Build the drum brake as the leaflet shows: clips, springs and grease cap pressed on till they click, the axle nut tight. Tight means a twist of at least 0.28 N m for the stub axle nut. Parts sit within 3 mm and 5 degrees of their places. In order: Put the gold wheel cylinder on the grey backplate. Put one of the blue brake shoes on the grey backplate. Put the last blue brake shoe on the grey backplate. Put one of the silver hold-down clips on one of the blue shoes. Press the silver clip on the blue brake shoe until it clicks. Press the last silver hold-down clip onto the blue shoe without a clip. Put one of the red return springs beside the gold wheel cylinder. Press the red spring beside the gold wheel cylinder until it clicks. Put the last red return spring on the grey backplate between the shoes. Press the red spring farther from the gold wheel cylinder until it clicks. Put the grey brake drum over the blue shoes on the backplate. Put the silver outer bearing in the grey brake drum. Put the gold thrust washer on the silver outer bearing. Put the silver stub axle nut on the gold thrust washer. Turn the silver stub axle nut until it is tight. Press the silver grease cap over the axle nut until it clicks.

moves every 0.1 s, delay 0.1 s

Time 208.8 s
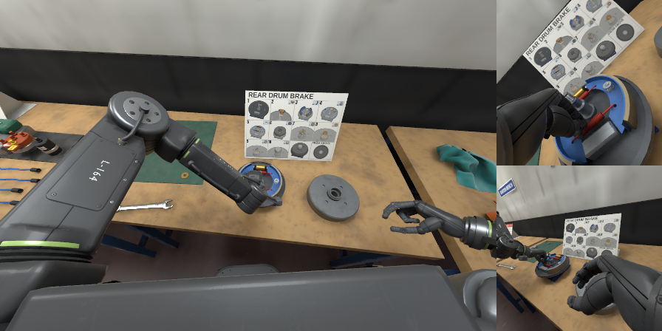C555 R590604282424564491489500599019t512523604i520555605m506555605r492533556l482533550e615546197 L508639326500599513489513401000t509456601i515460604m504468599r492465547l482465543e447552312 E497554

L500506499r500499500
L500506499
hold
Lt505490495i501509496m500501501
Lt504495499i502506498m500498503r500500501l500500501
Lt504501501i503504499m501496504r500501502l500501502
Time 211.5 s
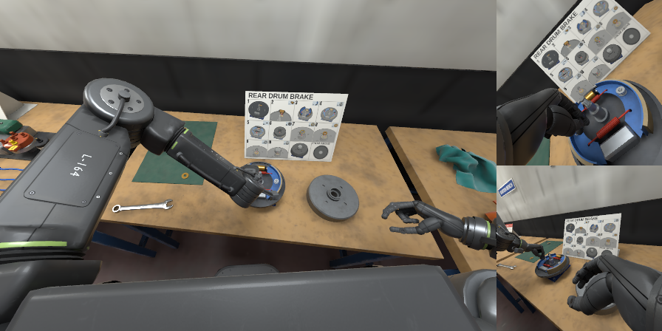C555 R590605282424564491489500599019t512523604i520555605m506555605r492533556l482533550e616546197 L504632328500599513489513401000t513456601i520459605m504467600r492465550l482466546e442546312 E497554

Lt502488494i497509496m500501500r500499499l500499499
Lt502489494r500499498
Ll500499498
Lt502490495
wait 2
Lt502491495i498508496m500499500
Li498508497m500499501
Lt502489494i497508496m500501500
Lt503488494i497509496r500500499
Lt503490495i497508496
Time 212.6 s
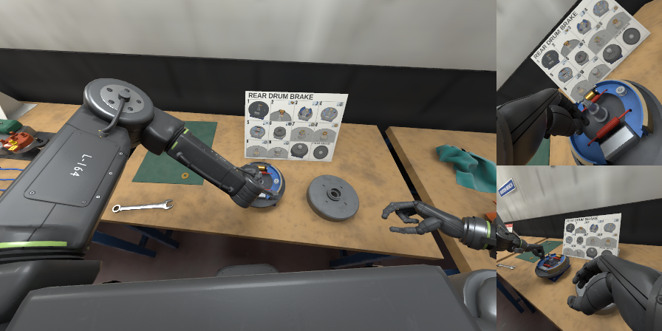C555 R590605282424564491489500599019t512523604i520555605m506555605r492533556l482533550e616546197 L504632328500599513489513401000t512454601i519460605m504467600r492464548l482465543e442546312 E497554

Lt503489494
Lt501502501i498500500m501496503r500500501l501500501
Lt503490494i498508496m500501499
Lr499500500l501500500
Lt502491496i497507497m500501500r500500499l500500499
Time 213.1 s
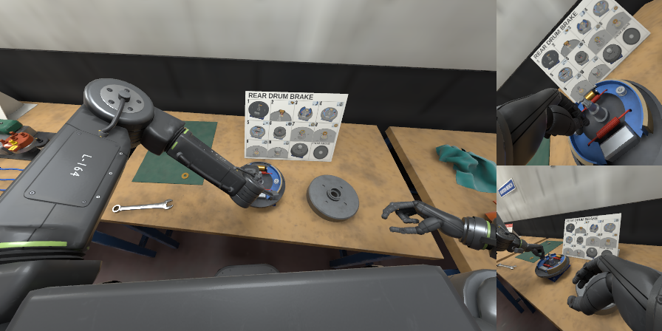C555 R590605282424564491489500599019t512523604i520555605m506555605r492533556l482533550e616546197 L504632328500599513489513401000t513453600i520462604m504467600r492464548l482465544e442546312 E497554

Lt502489494i497507497m500502499
Lt502490494i498506497
Lt501501501i500494502m500502497
Lt500521507i499474505m500505482r500500501l500500501
Lt497546506i495458502m501502468r500502503l501502502
Lt500548504i496461499m501496467r500500505l501502505
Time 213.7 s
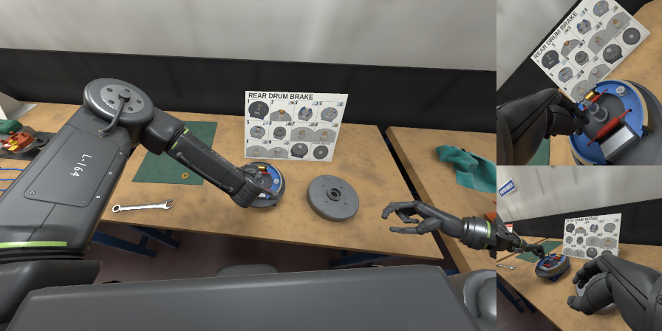C555 R590605282424564491489500599019t512523604i520555605m506555605r492533556l482533550e616546197 L504632328500599513489513401000t512455602i520454607m504469595r492464548l482465543e442546312 E497554

Lt498534499i494475496r500501504l500501505
Lt501521496i496488496m500495494l500500504
Lm500497499r500500502
Lr500500502
Lm500499500l500500501
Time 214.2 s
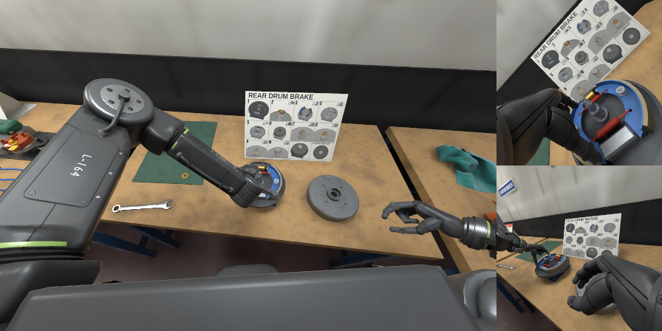C555 R590605282424564491489500599019t512523604i520555605m506555605r492533556l482533550e616546197 L504632328500599513489513401056t512508604i513415605m505464563r492466553l482467549e442546312 E497554

Lt500498500i499502500r500501502
L500500500496500498500t500492501i499508500
L500502500491500496500t500487501i500510500
L501503501486499494500t500486500i500508499e478510498
L501503501485499494500t500488500i500508499e475514497
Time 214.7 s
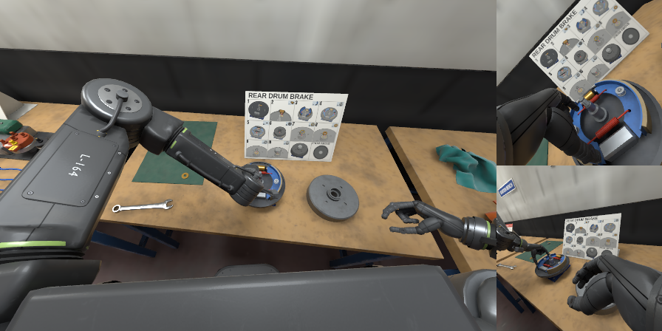C555 R590605282424564491489500599019t512523604i520555605m506555605r492533556l482533550e615546197 L505632328502600509490509401046t513502604i512423606m505463563r492467556l482467550e441546312 E497554

L500503501484499493500t500488500i500511500e473520496
L500503500484500493500t500487500i500512500
L500503501484500493500t500489500i500512500
L501503500484500493500t500491500i500511500
L501503501485500494500t500492500i500505500
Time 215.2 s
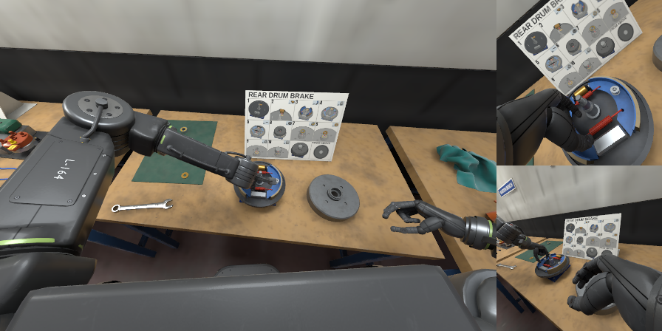C555 R590604282424564491489500599019t512523604i520555605m506555605r492533556l482533550e616546197 L506633327510599487490488401019t513483605i512439605m505463563r492467556l482467550e432551310 E497554

L501504500486500494500t500497500i500504500
L500508500489500495500t500499500i500501500
L500512500t500496498i501507498m500500499r500499499l500500499
L499513499t500499500i500501500m500501500r500499500l500501500
L499513499t500496499i500504499m500500499l501500500
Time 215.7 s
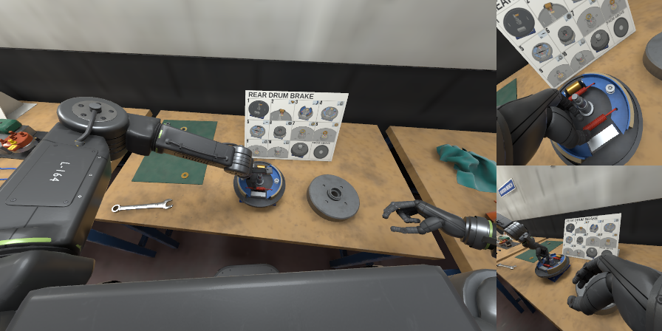C555 R590604282424564491489500599019t512523604i520555605m506555605r492533556l482533550e615546197 L506635327517594469489471405008t513476604i513447605m505463562r492466555l482467550e429553310 E497554

L499512499t501491498i502509498m500500498r500500498l500500498
L499510499t500501500i500498500m500500501r499500500l500499500
L499506499t499503501i499495501m500500501l500500501
Lt499505502r500500501l500500501
Li499497501
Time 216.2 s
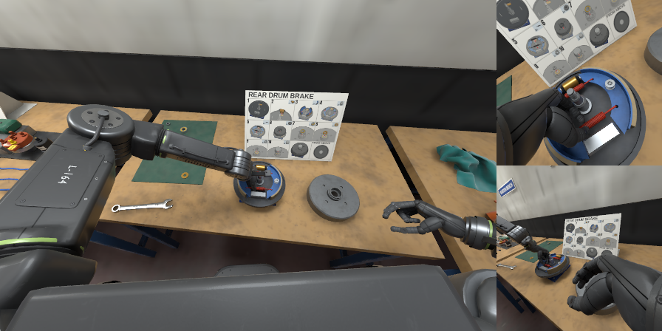C555 R590604282424564491489500599019t512523604i520555605m506555605r492533556l482533550e615546197 L506640327517593469489470405004t513473604i513449605m505464562r491466555l482467550e429557310 E497554

hold
Lt500502500
hold
hold
Lt500503501
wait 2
Lt500502500i501506500
hold
Li501506500
L499500498i501506500
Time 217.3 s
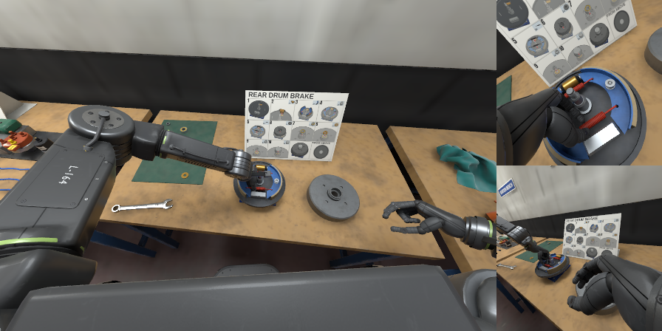C555 R590604282424564491489500599019t512523604i520555605m506555605r492533556l482533550e615546197 L506640327517593469489470405004t513474604i513451606m505463562r492466555l482467550e429557309 E497554

Li501506500
Lt501492498i502510496m500500499
Lt502480493i504521489m500500497r500500497l500500498
Lt504470486i506529481l501500498
Lm500500497l501500498
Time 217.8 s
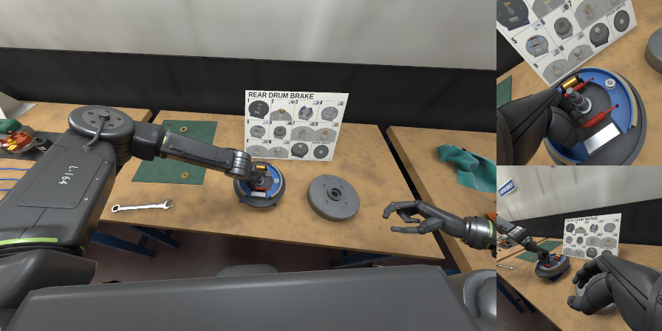C555 R590604282424564491489500599019t512523604i520555605m506555605r492533556l482533550e615546196 L506640327517593469489470405000t513472604i514455605m505463561r492466555l482467549e429557309 E497554

Lt503472486i506529482m500500497r500500498l501500498
Lr500500498
Lm500500497r500500498l500500498
hold
Lm500500498r500500498l500500498
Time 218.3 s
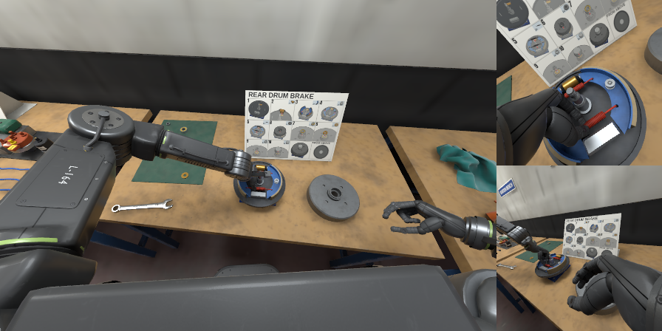C555 R590604282424564491489500599019t512523604i520555605m506555605r492533556l482533550e615546197 L506640327517593469489471405000t513470603i514455605m505463557r492466551l483467546e429557309 E497554

Lm500500498r500500498
hold
hold
Lm500499499r500499499l500499499
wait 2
L499502498
L499503498r499499499l500499499
L499504498
L499506498
L499507498
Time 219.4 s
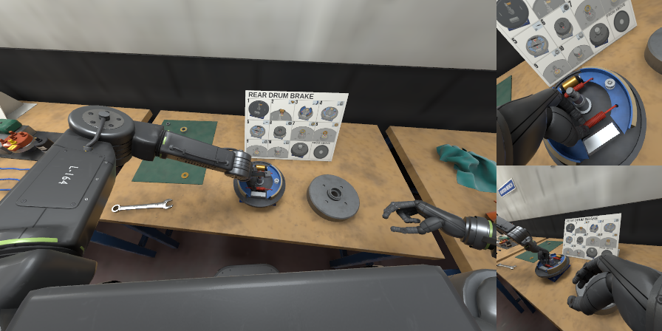C555 R590604282424564491489500599019t512523604i520555605m506555605r492533556l482533550e615546197 L506640327518593469489471405000t513470603i514455605m505462553r491465547l482465543e429557310 E497554

L499508498
Le505502501
L499509498
hold
hold
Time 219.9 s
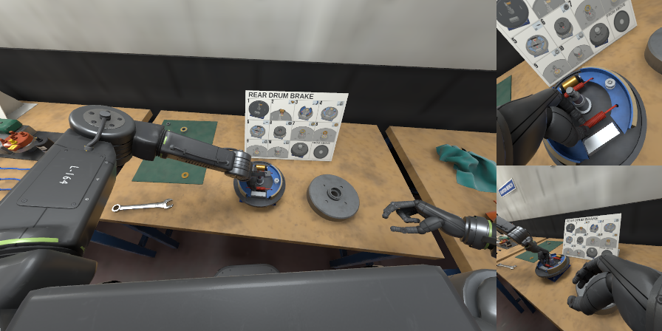C555 R590604282424564491489500599019t512523604i520555605m506555605r492533556l482533550e616546197 L506641328518593469489471405000t513471603i514456605m505462553r491464547l482465543e430557310 E497554

hold
L499506498
L500503498
L500501498
L500499498
L499498498
L499497498
